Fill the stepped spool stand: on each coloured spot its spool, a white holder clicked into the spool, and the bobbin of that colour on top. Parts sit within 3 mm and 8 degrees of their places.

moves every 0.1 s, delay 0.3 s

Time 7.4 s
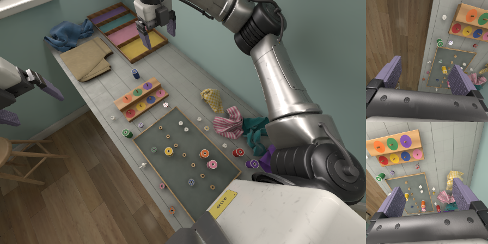C568 R476574363500600500575500567094e551558350 L407569292500600500575500567094e390556219 E459568

hold
R497502496 L499503497e498497495
R493506491e499494499 L496508492e494496486
R487513480e498489499 L492516483e490495475
R481520469e495485498 L488526473e486494461
R479526459e491491498 L487532466e486491454
R481528455e488501499 L488535462e487499452
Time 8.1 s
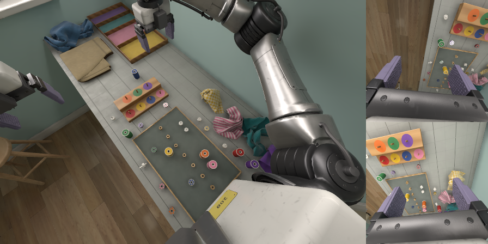C568 R472578358500600500575500567094e551556349 L405574287500600500575500567094e388555214 E459568

R486528454 L490536461e489509457
R490528453 L493537461
R495528453 L495536461
R499529452 L497535460
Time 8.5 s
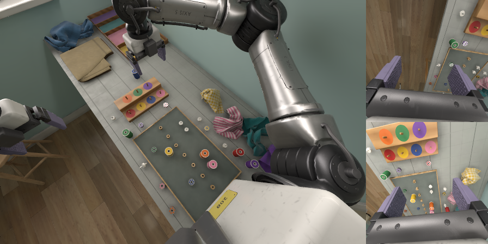C568 R466589341500600500575500567094e546555349 L401587273500600500575500567094e382555195 E459568

R503528452 L500534462
R507527452 L502531465
R510526454 L502524472
R513524457 L502516481
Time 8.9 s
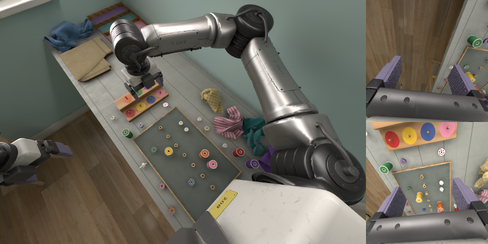C568 R466602318500600500575500567094e542561349 L400603255500600500575500567094e380563177 E459568

R511518467 L501509490
R508512478e495504499
R504506489e496501499
R502502496e499500499
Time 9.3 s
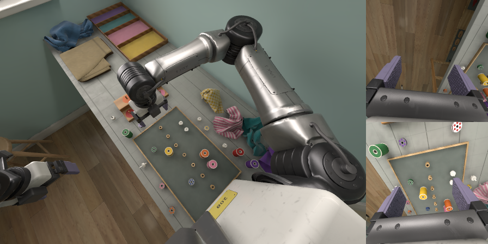C568 R470610303500600500575500567094e538566348 L401609247500600500574500567094e381566168 E459568

hold
hold
hold
hold
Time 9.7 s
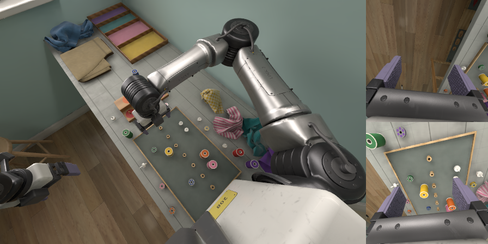C568 R477614296500600500575500566094e544569344 L407612244500600500575500566094e386569165 E459568

hold
R500501500
Re500499500 Le500495500
L500501500
Re500496500 Le500494500
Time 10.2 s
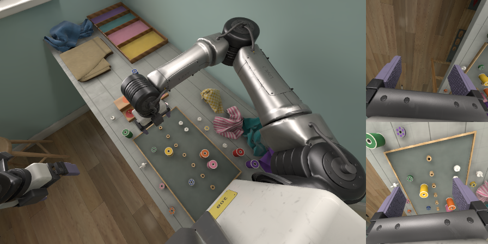C568 R471612300500600500575500567094e538566348 L401609247500600500575500567094e381566168 E459568

Re500496500 Le500494500
R500500500e500494500 Le500491500
Re499494499 Le500492500
Re500494500 Le501491500
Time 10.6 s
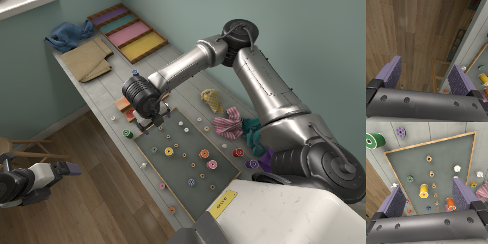C568 R477615296500600500575500566094e544568344 L407613244500600500575500566094e386567165 E459568

Re500493500 Le501490501
Re500493500 Le501491501
R500501500e500492499 Le500490500
Re500491499 Le500488501
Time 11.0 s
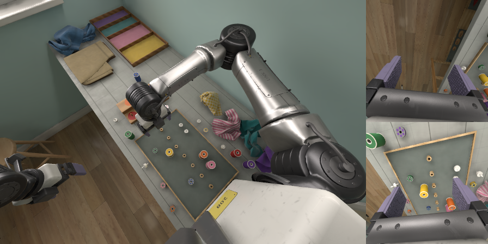C568 R474618294500600500575500566094e541568341 L403615242500600500575500566094e382566163 E459568

Re500492499 Le500487501
Re500493499 Le500489501
Re500493499 Le501490501
Re500492499 Le501490501
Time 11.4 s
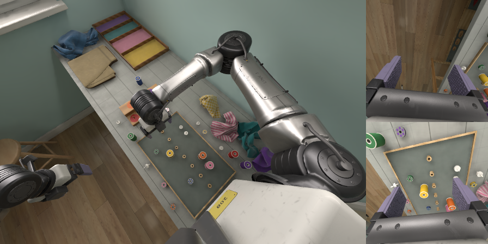C567 R472627295500600500575500566094e539573342 L401624243500600500575500566094e381569165 E459568

Re500491498 Le501489501
Re500491498 Le501488502
Re500490498 Le501486502
Re500490498 Le501486502
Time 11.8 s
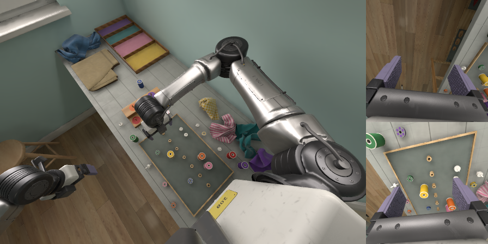C568 R475633296500600500575500566094e542575342 L404630244500600500575500566094e384571166 E459568

Re500490498 Le501487502
Re500490498 Le501488503
Re500491497 Le501489503
R500499500e500490497 Le501488503
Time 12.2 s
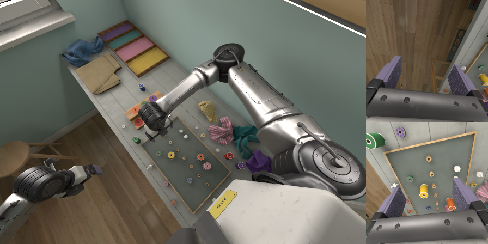C568 R478642293500600500575500566094e544581338 L407640241500600500575500566094e387575164 E459568

Re500490497 Le501487503
Re500490497 Le501488503
Re500490497 Le502488503
Re500491497 Le501489503
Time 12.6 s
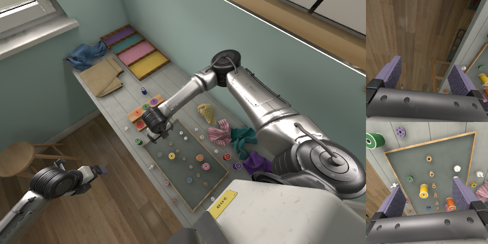C567 R473651297500600500575500566094e540586341 L403649246500600500575500566094e383579170 E459568

Re500493497 L500499500e501491503
Re500494498 Le501494502
Re500495498 Le501494501
R500499500
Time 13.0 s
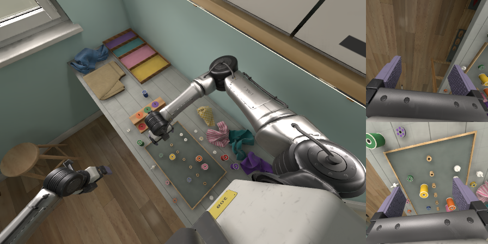C567 R473660297500600500575500566094e539591339 L403657245500600500575500566094e384583170 E459568

Re500496499 Le500496501
hold
hold
hold
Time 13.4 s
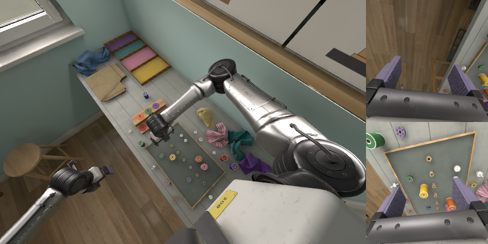C567 R471667297500600500575500566094e537596339 L401664245500600500575500566094e382588171 E459568

hold
hold
hold
Re506512497
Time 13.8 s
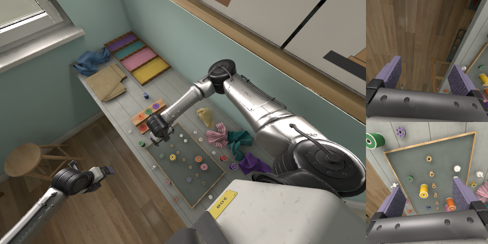C568 R474668294500600500575500566094e539597336 L403666242500600500575500566094e384589168 E459568

Re513528492
Re516537488
Re516537486
Re514537483
Re512536481
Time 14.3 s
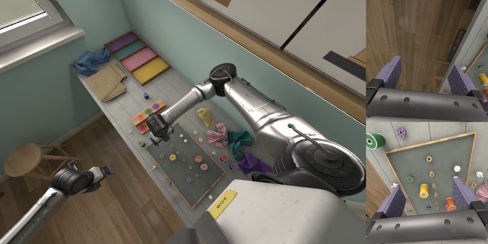C568 R473668294500600500575500566094e544607333 L403666242500600500575500566094e384589168 E459568

Re511536478
Re509535476
Re507534473
Re505533471
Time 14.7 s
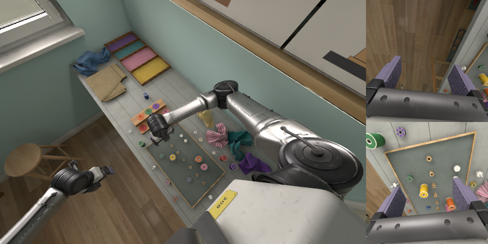C568 R474668294500600500575500566094e549622325 L403666242500600500575500566094e384589168 E459568

Re504531470
Re502529468
Re500528466
Re498525466
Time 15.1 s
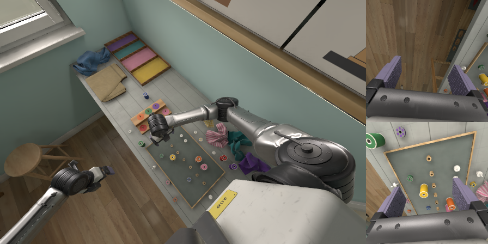C568 R474668294500600500575500566094e552636313 L403666242500600500575500566094e384589168 E459568

Re498516477
hold
hold
hold
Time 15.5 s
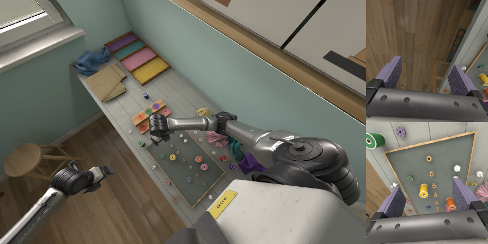C568 R474668294500600499575500566094e552646301 L403666242500600500575500566094e384589168 E459568

B500500495
B500500488
B501500479
B501500470
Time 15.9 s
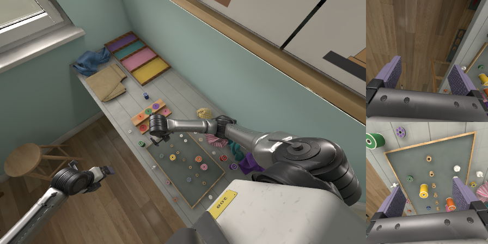C568 R474668294500600500575500566094e552646300 L403666242500600500575500566094e384589169 E459568

B501500462
B501500454
B502500447
B502500441
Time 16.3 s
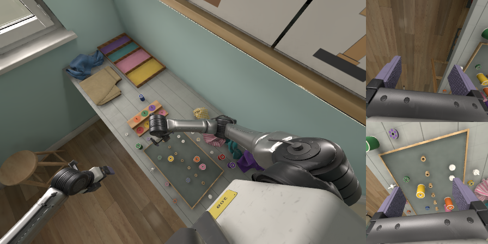C568 R475667295500600500577500564094e555645299 L403665245500600500577500564094e382588174 E459568

B502501435
B502501430
B503500425
B503501422
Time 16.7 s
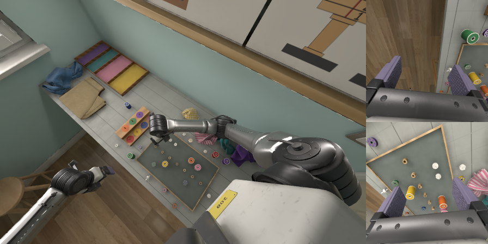C567 R479669299500600500579500562094e559647300 L406667250500600500579500562094e382591181 E459568

B502502418
B502501416
B503501416
B503501416
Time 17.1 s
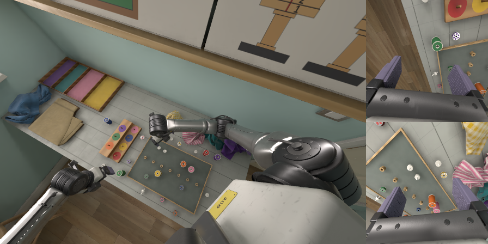C568 R484666298500600500580500560094e565643297 L409663252500600500580500560094e384587184 E459568

B502502416
B502502417
B502502420
B502502423
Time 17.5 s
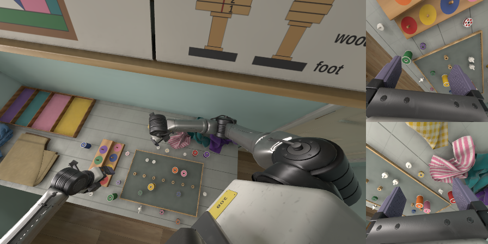C567 R480666298500600500579500561094e561644298 L406664250500600500579500561094e382588182 E459568

B502502427
B501501432
B501501437
B501501444
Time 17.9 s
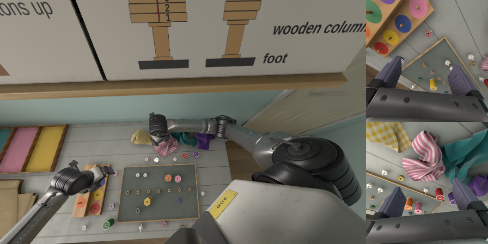C567 R478669302500600500578500562094e559646304 L405666253500600500578500562094e383590184 E459568

B501502450
B500502458
B500501466
B501500474
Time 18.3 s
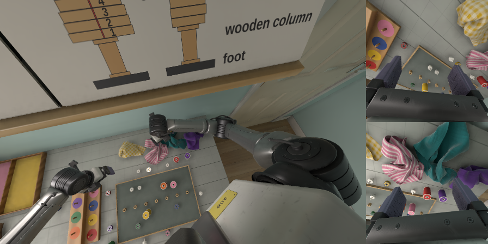C567 R477666298500600500577500563094e556644301 L404664249500600500577500563094e382587178 E459568

B501500482
B500500491
hold
hold
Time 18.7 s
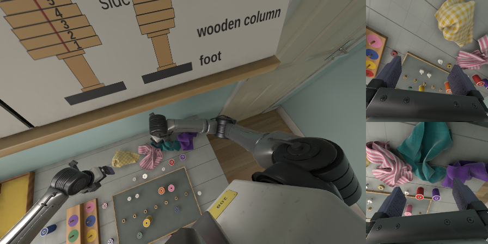C568 R476668298500600500576500565094e554646304 L405666247500600500576500565094e385589174 E459568

hold
hold
hold
E502500
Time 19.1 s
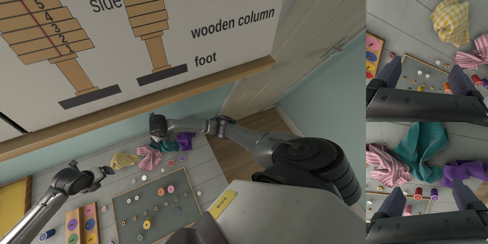C568 R474668297500600500575500566094e552646304 L404666245500600500575500566094e386589171 E459568

E513500
E534500
E561501
E589501
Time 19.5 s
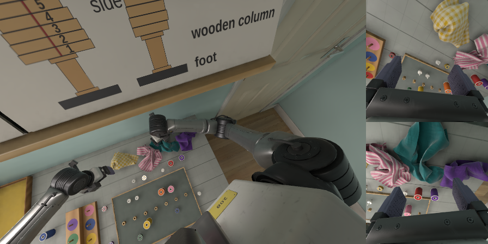C568 R474668297500600500575500566094e552646304 L404666245500600500575500566094e386590171 E459568

E615501
E637501
E655501
E667502
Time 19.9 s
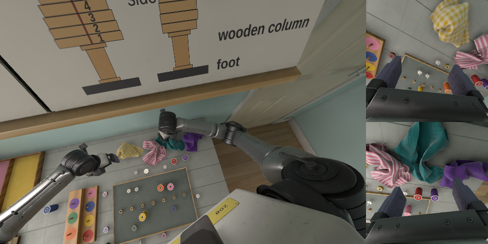C568 R484669298500600500584500554094e562647293 L406667258500600500584500554094e377590188 E474568

E675502
E676502
E671502
E660501
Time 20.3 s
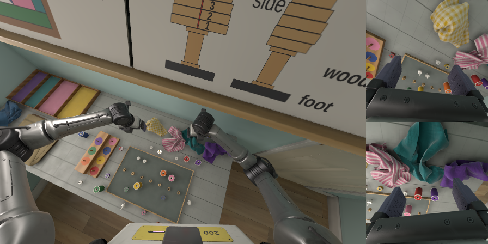C568 R523667299500600500600500498094e585644251 L436664308500600500600500498094e373588266 E512568

E643501
E622501
E597501
E569501
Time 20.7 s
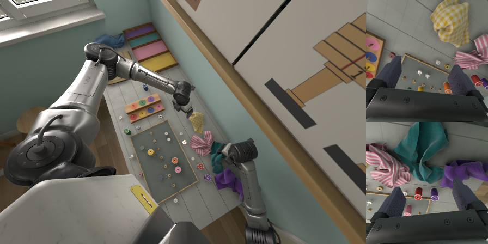C569 R560670264500600500572500431094e573648187 L502668329500600500572500431094e427591342 E553568

hold
hold
hold
hold
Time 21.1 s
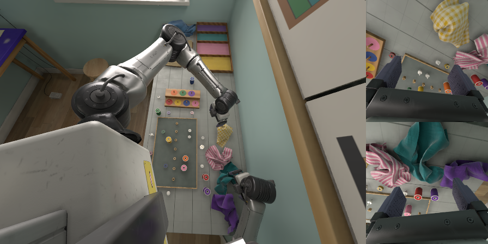C569 R566667236500600500529500404094e540645162 L548665322500600500529500404094e488588369 E577569

hold
hold
hold
R498500492e502496488 L495497495500499500460
R495501481e505491473 L488494487500498500460
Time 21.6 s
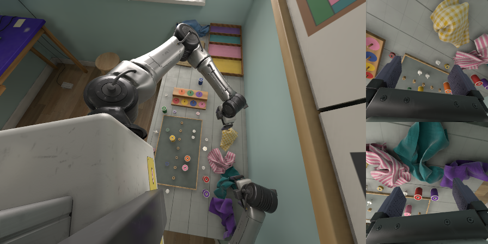C568 R565667231500600500520500402094e531644160 L555664318500600500520500402094e500588371 E579569

R492501464e506482454 L477495475500496500460
R489502453e506474440 L468498465500493500500
R486502446e502467434 L462502459500490500460
R485502443e491469436 L460504458500489500468
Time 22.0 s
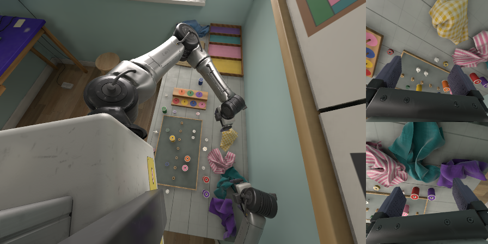C568 R562667220500600500520500402094e533641149 L548662311500600500524500403084e500588371 E579569

R485502444 L460507459500487501500
R485503444 L460509459500486501500
R486502444 L462512459500486500500
R486502444 L462514460499486500500
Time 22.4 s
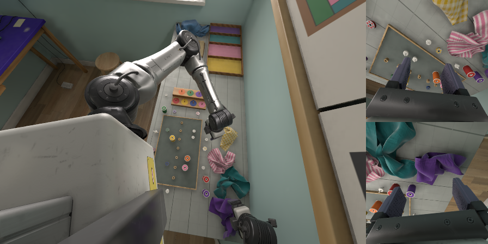C568 R557668200500600500520500402094e530628123 L533664295500600500538500408052e502595367 E579569

R486502447 L463518461499487500500e506537475
R487502453 L464523463500488500500e506538471
R492501464 L470529468500490500500
R495500477 L476532475500492500500
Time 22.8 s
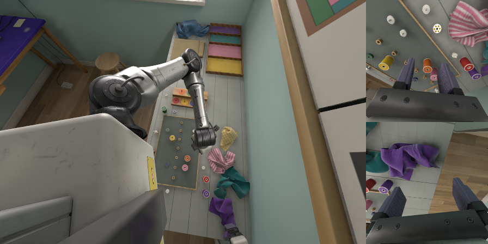C568 R551669177500600500520500402094e518613102 L517670279500600500556500417047e505610358 E579569

R497501490 L485527486500495500500
L493520494
L499510499500499500500
hold
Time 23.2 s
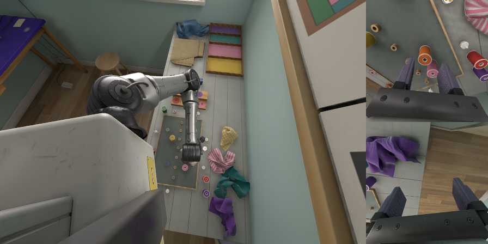C569 R548669166500600500520500402094e513603094 L507683267500600500566500425047e504624348 E579569

hold
L500506502
L499513503
L499516503
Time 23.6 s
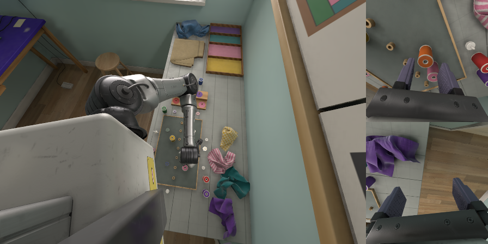C568 R548669166500600500520500402094e513603094 L506685267500600500566500425047e503625348 E579569

L499515501500500500477e499502499
L500512500
L501508500
L500504500
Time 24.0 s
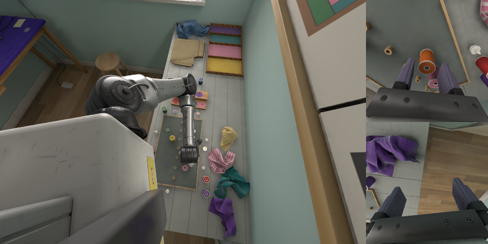C568 R548669166500600500520500402094e513603094 L506691268500600500566500425047e502626348 E579569

hold
hold
hold
hold
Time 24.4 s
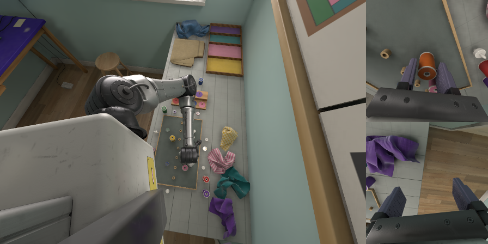C568 R548669166500600500520500402094e513603094 L506693268500600500566500425033e501627347 E579569

hold
L500491500500500500490
L500482502500501500500
L499476513500502500500
L498476524500503500500
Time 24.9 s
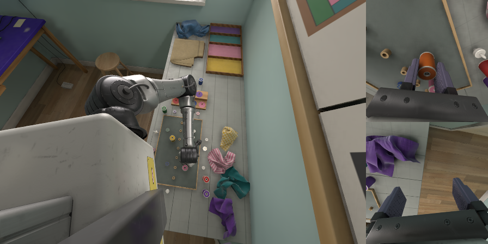C568 R548669166500600500520500402094e513603094 L506691268500600500566500425032e502626347 E579569

L498481525500503500500e494478523
L499489519
L500496509500501501500
hold
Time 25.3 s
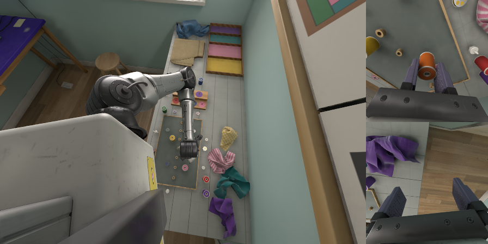C568 R548669166500600500520500402094e513603094 L506682276501600500563500423032e500619355 E579569

hold
hold
L500496507500501500500
L499493516500502500500
R500500501 L497490531500504500500
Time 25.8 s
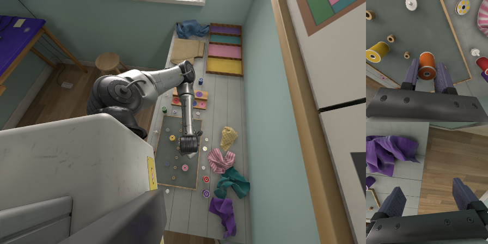C568 R548669166500600500520500402094e513603094 L506681278500600500563500422032e499617358 E579569

L496490543500505500500
L496491552500507500500e465460535
L496492554500509500500e462457532
L496492554500511500500e459457527
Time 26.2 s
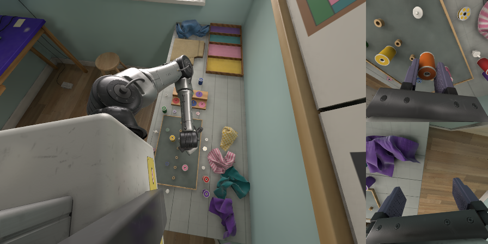C568 R548669166500600500520500402094e513603094 L505678287500600500559500420032e491608367 E579569

L496493554501512500500
L496495555501513500500
L496495555500514500500
L496495555500514500500
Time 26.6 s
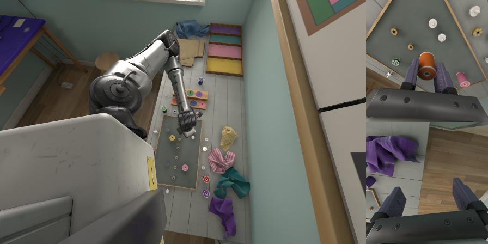C568 R548669166500600500520500402094e513603094 L503674310500600500548500412032e474590379 E579569

L496495555500514500500
L496496555500514500500
L496497554501513500500
L496497554501513500500
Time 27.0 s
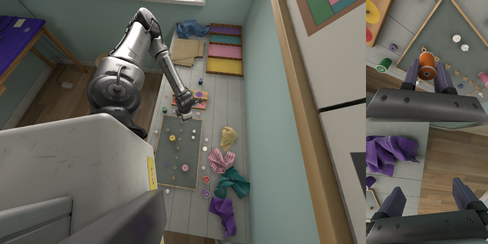C568 R548669166500600500520500402094e513603094 L502672333500600500529500404032e455577383 E579569

L497498555500513500500
L497499555500511500500
L496500555500510500500
L496501552501509499500
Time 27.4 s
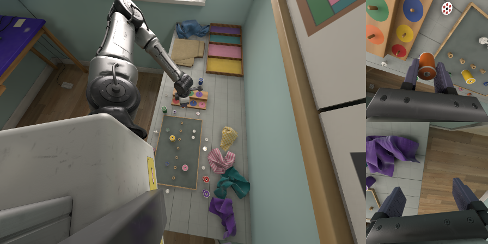C568 R548669166500600500520500402094e513603094 L500671359500600500508500400032e443570382 E579569

L496503546501507499500
L498506532500504500500
L499507519500502500500
L499505507
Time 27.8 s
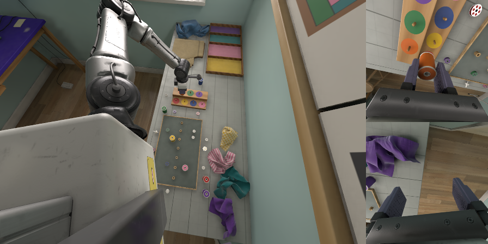C568 R548669166500600500520500402094e513603094 L498671379500600500497500400032e439568381 E579569

L499502502
hold
hold
L501508500
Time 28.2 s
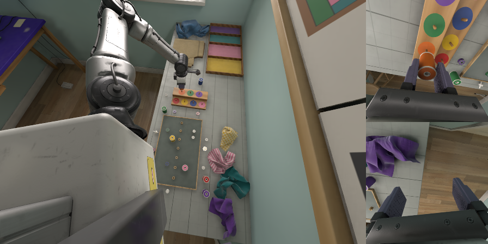C568 R548669166500600500520500402094e513603094 L498673386500600500494500400032e440569382 E579569

L501515500
L500516499
L499512500
L499512500
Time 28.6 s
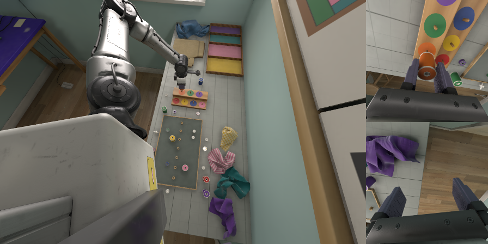C568 R548669166500600500520500402094e513603094 L498677386500600500494500400032e443570382 E579569

L500513500500500500516
L500511500
L500508500
hold
